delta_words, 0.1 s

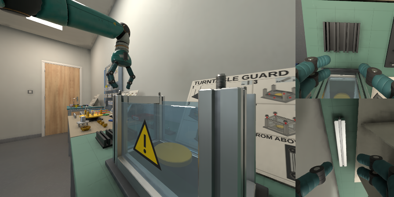R 504 21 301, -24 93 28, -77 -1 -64, 38, tips 0 -28 145, 12 27 147, -12 27 147. L -115 -58 437, 0 100 -1, 78 1 63, 43, tips 0 31 145, 12 -30 146, -12 -30 146. Base. Head 6 0. Camera 178, 0 0 100, 100 0 0

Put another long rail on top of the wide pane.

R down 30 away 2 tipaway 0 open 1t500499500i500500500m500500500 L right 0 open 1t500501500i500501500m500501500 B500500500
